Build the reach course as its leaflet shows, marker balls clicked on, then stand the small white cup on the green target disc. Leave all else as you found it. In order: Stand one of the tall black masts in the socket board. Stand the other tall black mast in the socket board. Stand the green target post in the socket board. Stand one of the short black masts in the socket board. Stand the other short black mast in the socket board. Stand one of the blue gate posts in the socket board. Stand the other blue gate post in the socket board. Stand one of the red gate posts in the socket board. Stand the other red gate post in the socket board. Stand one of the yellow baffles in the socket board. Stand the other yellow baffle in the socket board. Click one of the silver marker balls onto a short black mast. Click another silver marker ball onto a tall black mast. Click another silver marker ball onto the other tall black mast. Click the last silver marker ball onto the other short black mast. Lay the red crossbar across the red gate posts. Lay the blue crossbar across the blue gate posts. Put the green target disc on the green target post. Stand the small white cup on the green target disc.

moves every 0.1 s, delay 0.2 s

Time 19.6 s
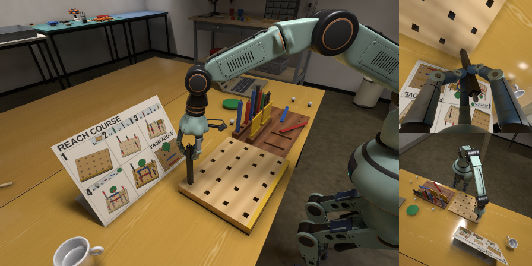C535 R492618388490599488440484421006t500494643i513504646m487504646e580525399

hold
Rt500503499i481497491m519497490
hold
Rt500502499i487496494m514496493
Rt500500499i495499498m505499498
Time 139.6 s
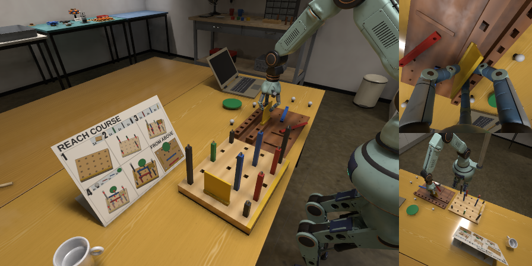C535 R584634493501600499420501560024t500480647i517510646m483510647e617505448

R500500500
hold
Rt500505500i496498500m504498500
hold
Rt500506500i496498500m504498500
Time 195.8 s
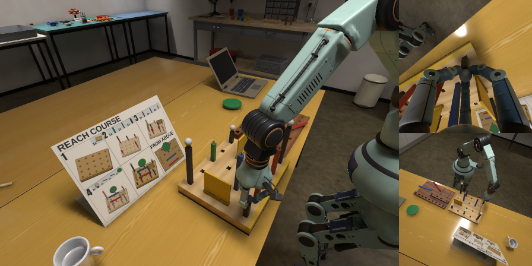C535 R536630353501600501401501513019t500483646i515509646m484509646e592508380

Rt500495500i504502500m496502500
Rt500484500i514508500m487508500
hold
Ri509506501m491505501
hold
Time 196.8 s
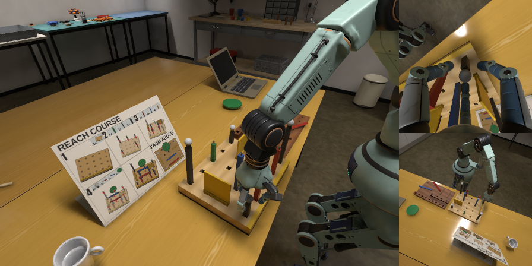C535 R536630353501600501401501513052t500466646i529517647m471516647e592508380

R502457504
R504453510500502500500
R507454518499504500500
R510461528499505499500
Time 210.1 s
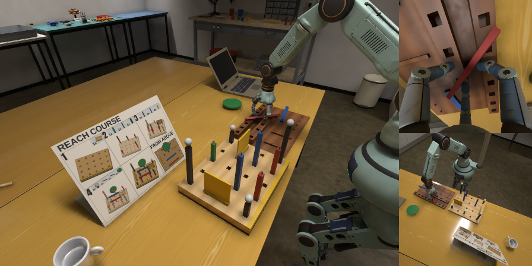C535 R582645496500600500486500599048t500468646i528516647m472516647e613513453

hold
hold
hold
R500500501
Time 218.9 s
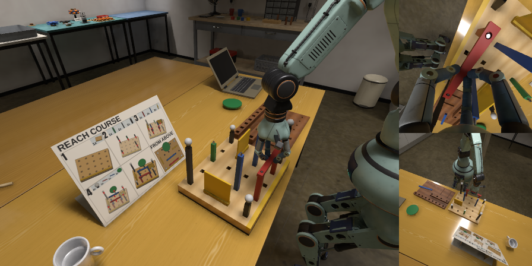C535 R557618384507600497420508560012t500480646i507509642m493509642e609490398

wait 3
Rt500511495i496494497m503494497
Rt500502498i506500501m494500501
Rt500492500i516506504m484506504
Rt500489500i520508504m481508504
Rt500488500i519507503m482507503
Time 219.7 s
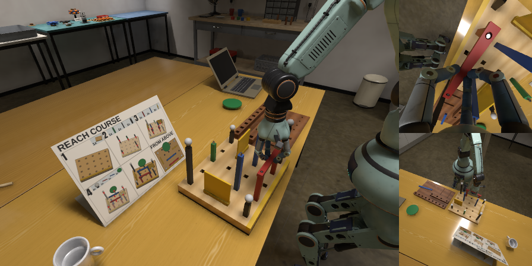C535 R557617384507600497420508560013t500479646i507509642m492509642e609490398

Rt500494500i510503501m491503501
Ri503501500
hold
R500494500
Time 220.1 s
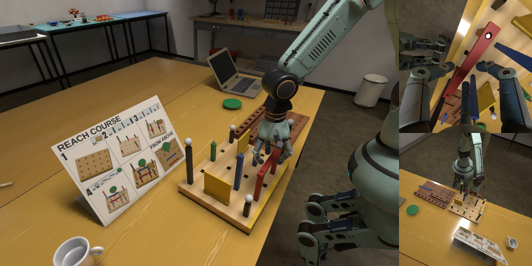C535 R557618384507600497420508560049t500467646i528516646m472516646e609490398

R500484500t500501500
R501473504
R503462511
R506461524500499500500
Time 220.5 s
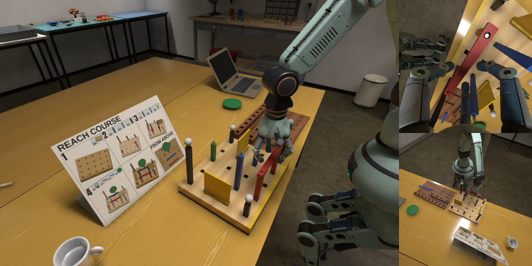C535 R557614384507600497420508560049t500467646i528517646m472516646e612489399

R508472537
R510484547501499500500
R510496550501498501500
R511505551501498501500
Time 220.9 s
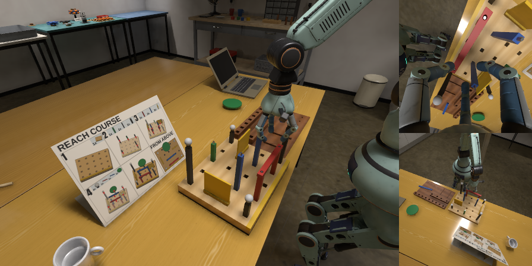C535 R559599395507600497420507559048t500468646i528517646m472516646e623483403

R511511552501498500500
R511514551501498500500
R511516550
R513517550502499501500
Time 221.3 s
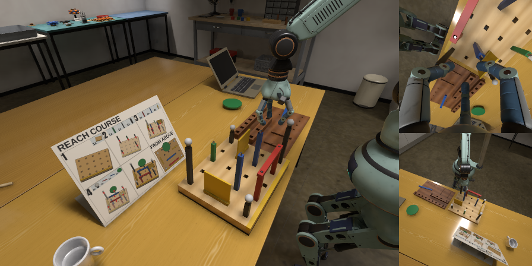C535 R563600417506600497418506557048t500468646i528517646m472516646e626482409

R514518549502498501500
R516517548
R517518549502498500500
R519518548502498501500
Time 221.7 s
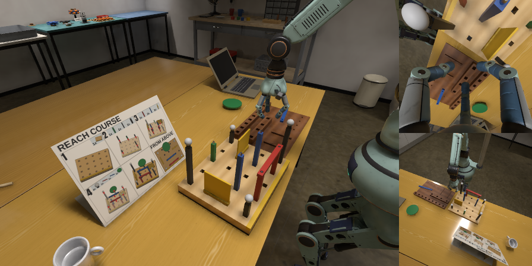C535 R569607439504600497417505555048t500468646i528517646m472516646e624484416

R521518547501498501500
R523517547
R525518545501499500500
R526518543502498501500
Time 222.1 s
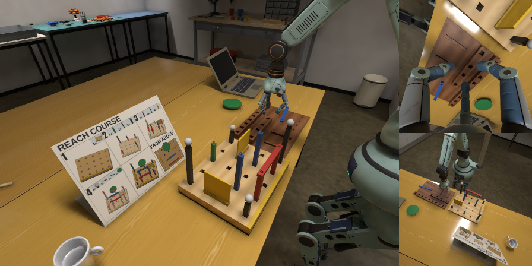C535 R577615460503600498415504553048t500468646i528517646m472516646e622488425

R527517543502498501500
R528516542
R530517541501498500500
R531518540
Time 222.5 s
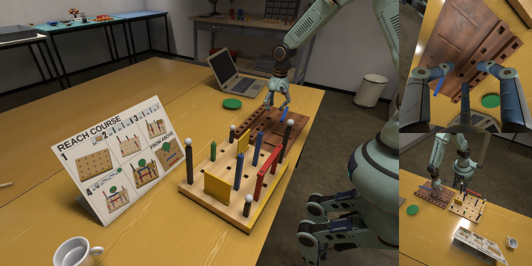C535 R589623482502600499414502551048t500468646i528517646m472516646e623494439

R532518540501499500500
R532518540501499501500
R531518540502498501500
R531519538
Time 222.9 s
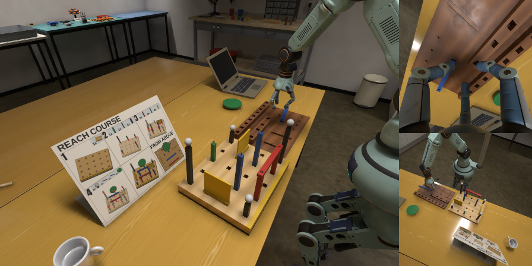C535 R603631500501600499413501549048t500468646i528517646m472516646e627501452

R530520536501499500500
R523521529501499500500
R513521517501499500500
R505516507
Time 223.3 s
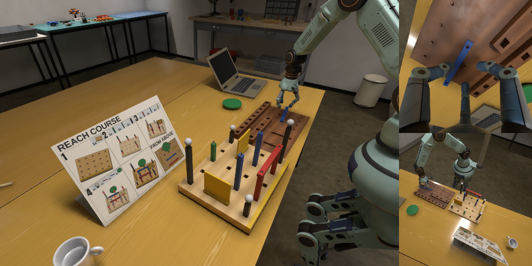C535 R616639516499600500412500547048t500468646i528517646m472516646e632511463

hold
R500501500
hold
hold
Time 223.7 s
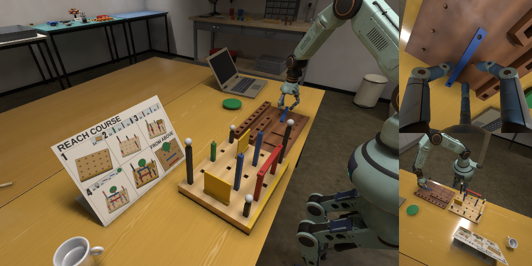C535 R618645519499600501411499546048t500468646i528517646m472516646e632514466

hold
R500506499
R500512498499500500500
R500517498
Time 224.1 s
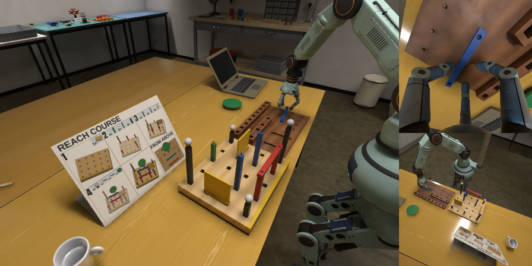C535 R618645519499600501411499546048t500468646i528517646m472516646e632514466

R500520499499501500500
R500518500
R499512500
R500507500
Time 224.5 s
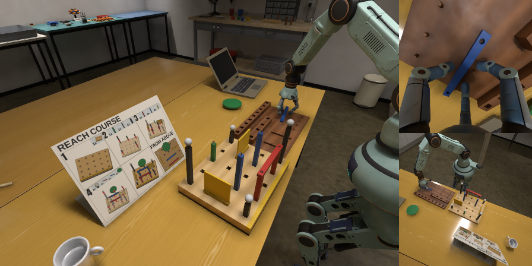C535 R618653519500600499412500547048t500468646i528517646m472516646e630520470

R500502500
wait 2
Rt500505500i496497500m505498500
Rt500511500i491494500m510495500
Rt500511500i490494500m510494500
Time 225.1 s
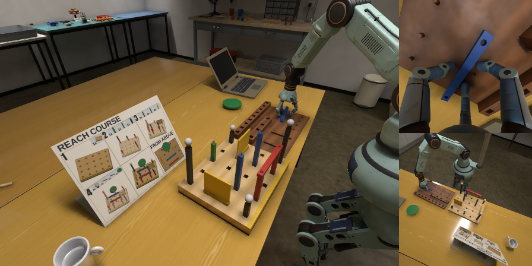C535 R618655518500600499412500547048t500468646i528517646m472516646e630521470

Rt500510500i490494500m509494500
Rt500502499i496498498m504497498
Rt500506497i492495496m508495496
Rt500511495i488492493m513492493
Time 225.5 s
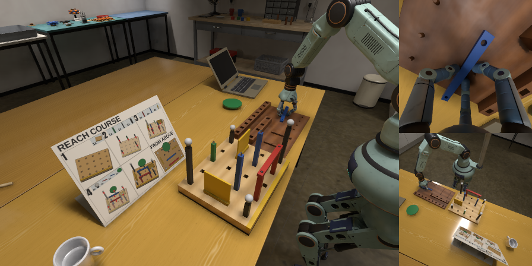C535 R618655518500600499412500547027t500479646i518511647m481511647e630521470

Rt500512495i489492494
R500498500t500514494i493492496m507492496
R500490500t500513495i493493496m506493496
R499479498i495493497
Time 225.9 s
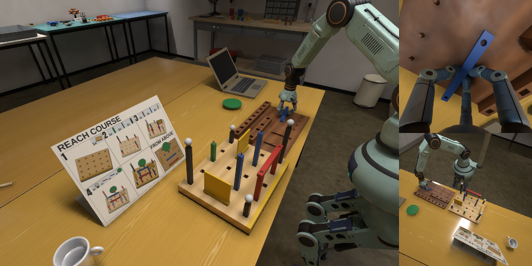C535 R618655518500600499412500547015t500480646i509509643m491509643e630521470

R494468491i495493496
R489462482
R484462474500501499500
R480466468
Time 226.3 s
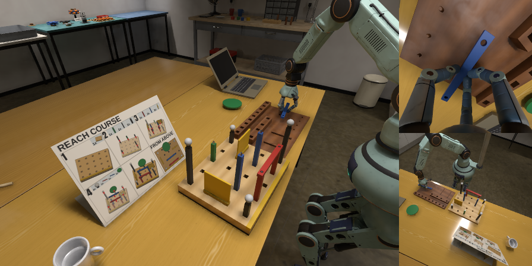C535 R616644516499600500412500547013t500480646i507509642m492509642e631511463

R476470464499501499500
R475473462
R474476460499501499500
R475479460498502499500
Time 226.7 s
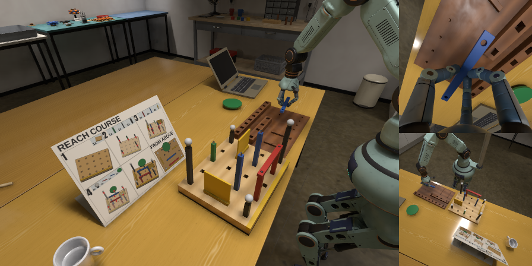C535 R607630501501600500413501548013t500480646i507509642m492509642e628498449

R474479459
R474480459499501500500
R473482458499502500500
R473483459
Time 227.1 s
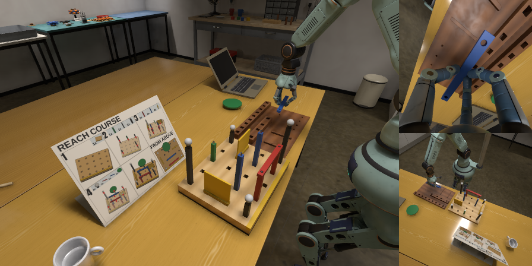C535 R596620483502600499413502550013t500480646i507509642m492509642e627490435

R473483459498501499500
R473484458498502499500t500513494i497492497m505492496
R472485458
R473485457499501500500
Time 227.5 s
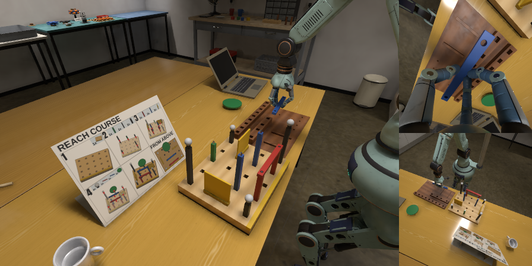C535 R586613467503600498415504552013t500480646i507509642m492509642e627486427

R473485458499501500500i495493496
R472486458498502500500
R472486457
R472487457499501499500
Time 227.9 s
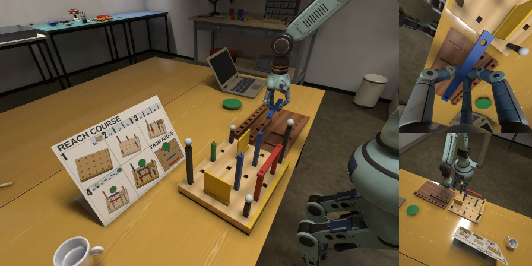C535 R575606448504600498416504554013t500480646i507509642m492509642e627484418

R472487457499501499500
R472488457498502499500
R473489458
R472490457499501500500
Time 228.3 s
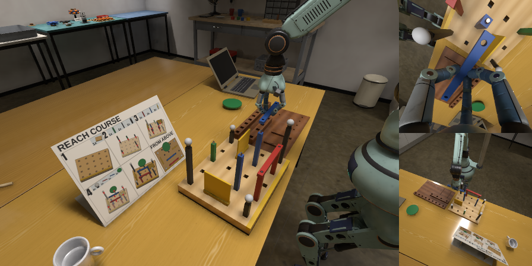C535 R561600426506600497417506556013t500480646i507509642m492509642e624483411

R472492456499502500500
R472495457
R473501459498501500500
R475508462498501499500
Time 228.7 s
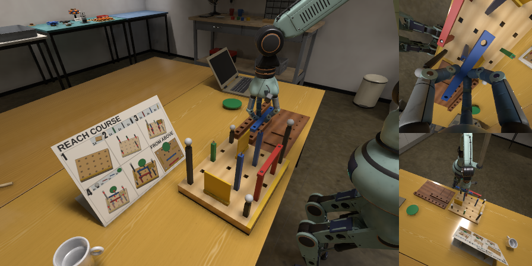C535 R551596410506600497419507558013t500480646i507509642m492509642e619485407

R484515475
R493518490
R498512498
R500504500
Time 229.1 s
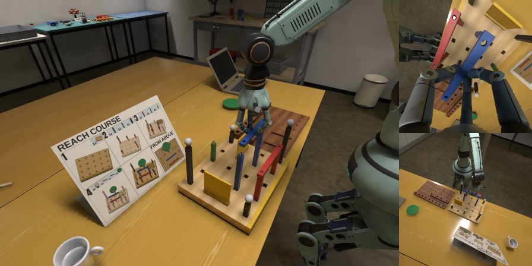C535 R541600394508600496420509559013t500480646i507509642m492509642e609491402

hold
hold
hold
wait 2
R500502500501501500500
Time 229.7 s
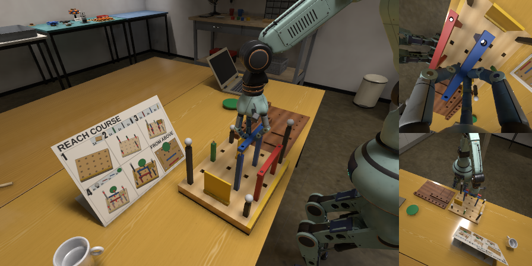C535 R540602393507600495420509559013t500480646i507509642m492509642e608491402

R499504500
R499505500501500500500
R499505500
R500505500501500500500
R500505500
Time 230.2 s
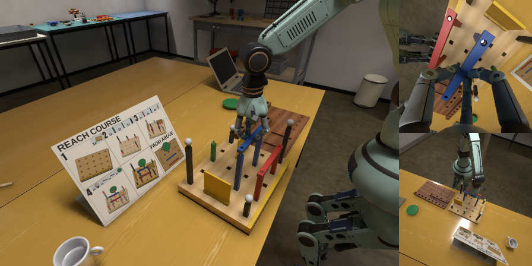C535 R540604394507600496420508559013t500480646i507509642m492509642e607492402

R500505500
R500506500i496492496
R500506500
R500505500
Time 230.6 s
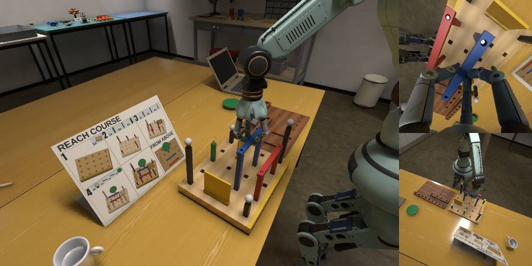C535 R540606394507600497420508559013t500480646i507509642m492509642e606493401

R500504500
hold
R500500500
hold
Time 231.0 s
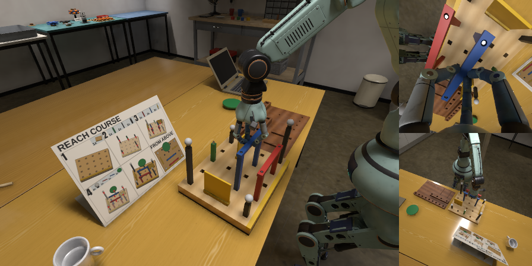C535 R540608393507600497420508559013t500480646i507509642m493509642e605493401

hold
hold
hold
hold
Rt500507497i498496498m503496498
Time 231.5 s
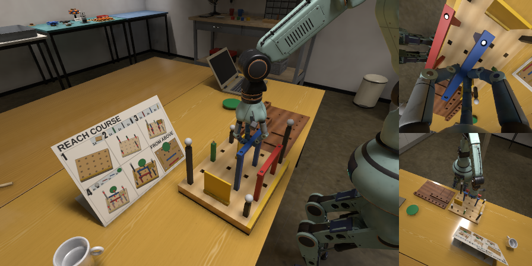C535 R540608393507600497420508559013t500480646i507509642m493509642e606493401

Rt500501500i500499500m500499500
Rt500498500i502501500m498501500
Rt500496500i503502500m496502500
Rt500492500i510504502m490505502
Rt500492500i514505503m486505503
Rt500496500i512503503m488503503
Ri508502503
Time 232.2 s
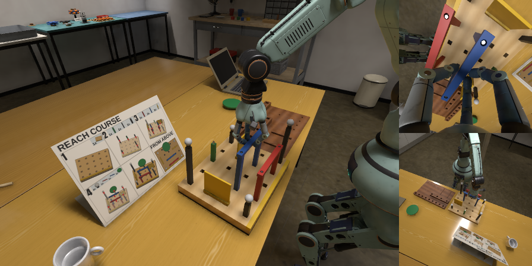C535 R540608393507600497420508559026t500473647i513512643m486512643e605493401

R500497500i505501502m496500502
R500491500m497500501
R500485500
R500479500i501500500
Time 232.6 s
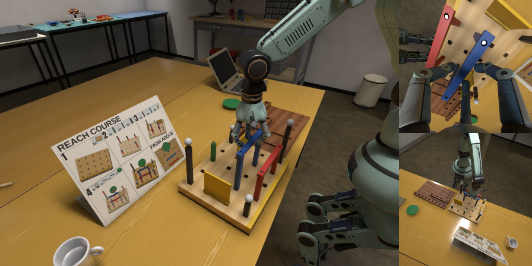C535 R540607394507600497420508559040t500471647i524515646m476514646e606493401

R500478500
R500482500
R500488500
hold
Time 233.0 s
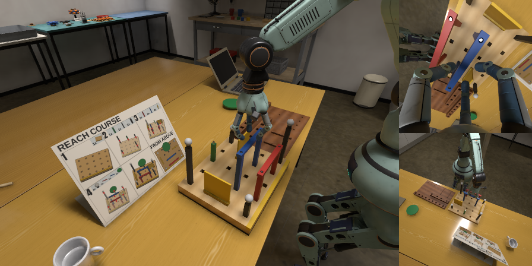C535 R540599394507600497420507559042t500471647i525515646m475514646e609490401

R500499500
hold
hold
B503499500
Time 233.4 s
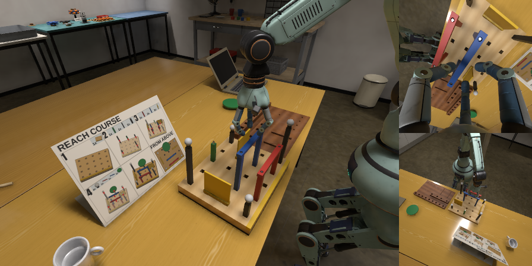C535 R540596394507600497420508559042t500471647i525515646m475514646e611490401

B515497500
B530495500
R497502503 B542493500
B545492500
B539493500
